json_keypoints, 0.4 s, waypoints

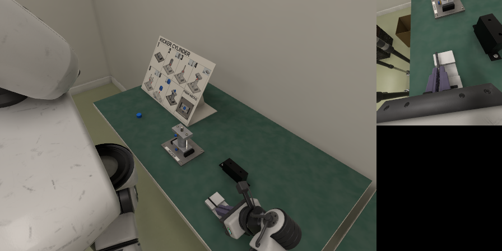R 504 -109 31, -6 70 -71, 100 8 1, 5. Base. Camera 231 -327 669, 42 62 -66, 83 -55 1
{"arm": {"points": [511.1, -193.2, 116.4, 492.1, -110.1, 31.0, 516.7, -108.0, 31.1]}, "base": [0.0, 0.0, 0.000]}

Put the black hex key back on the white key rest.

{"arm": {"points": [511.2, -194.0, 113.9, 494.6, -110.8, 28.5, 514.5, -109.1, 28.6]}, "base": [-0.1, 0.8, 0.000]}
